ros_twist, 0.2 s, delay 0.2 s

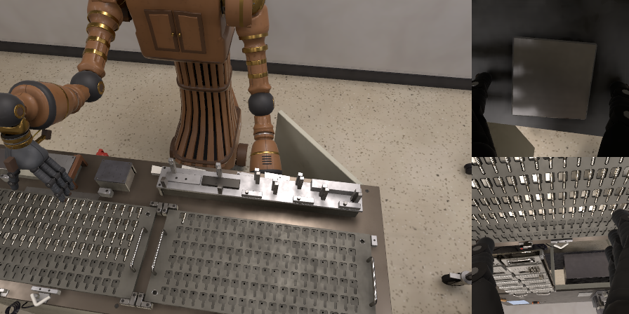R 762 -230 982, 34 1 -94, -1 100 1, 126, tips 0 -75 145, 23 74 147, 0 74 147, -23 74 147. L 635 373 451, 34 3 -94, 9 -100 0, 126, tips 0 79 144, 23 -99 132, 0 -74 146, -23 -102 129. Camera 1098 355 1758, -54 -9 -84, -14 99 -2

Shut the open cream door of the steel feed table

right_twist: {linear: {x: 0.000, y: 0.000, z: 0.000}, angular: {x: 0.00, y: 0.00, z: 0.00}}
right_gripper: {position: 0.126}
right_thumb: {thumb_x: 0.000, thumb_y: 0.000, thumb_z: 0.000}
right_index: {index_x: 0.000, index_y: 0.000, index_z: 0.000}
right_middle: {middle_x: 0.000, middle_y: 0.000, middle_z: 0.000}
right_ring: {ring_x: 0.000, ring_y: 0.000, ring_z: 0.000}
left_twist: {linear: {x: -0.009, y: -0.003, z: 0.033}, angular: {x: 0.00, y: 0.00, z: 0.00}}
left_gripper: {position: 0.126}
left_thumb: {thumb_x: 0.000, thumb_y: 0.000, thumb_z: 0.000}
left_index: {index_x: 0.000, index_y: 0.000, index_z: 0.000}
left_middle: {middle_x: 0.000, middle_y: 0.000, middle_z: 0.000}
left_ring: {ring_x: 0.000, ring_y: 0.000, ring_z: 0.000}
